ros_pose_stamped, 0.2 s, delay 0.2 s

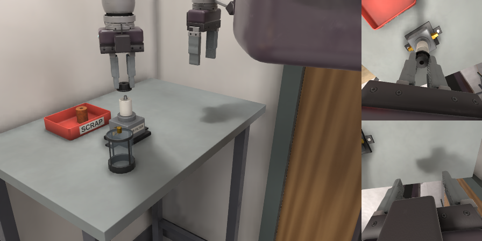R 298 -357 177, 0 1 -100, -24 -97 -1, 80. L 439 -167 148, -1 1 -100, -84 -55 0, 25. Base. Camera 81 495 389, 28 -86 -42, -95 -32 1
right_pose: {position: {x: 0.2980, y: -0.3567, z: 0.1768}, orientation: {x: -0.993, y: 0.121, z: 0.000, w: 0.004}}
right_gripper: {position: 0.0797}
left_pose: {position: {x: 0.4394, y: -0.1671, z: 0.1479}, orientation: {x: -0.879, y: 0.476, z: 0.007, w: 0.003}}
left_gripper: {position: 0.0247}
base: {forward: 0.0000, left: 0.0000, turn_left: 0.000}

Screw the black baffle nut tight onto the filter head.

right_pose: {position: {x: 0.2916, y: -0.3651, z: 0.1775}, orientation: {x: -0.993, y: 0.121, z: 0.002, w: 0.001}}
left_pose: {position: {x: 0.4395, y: -0.1693, z: 0.1372}, orientation: {x: -0.878, y: 0.479, z: 0.000, w: 0.001}}
left_gripper: {position: 0.0000}
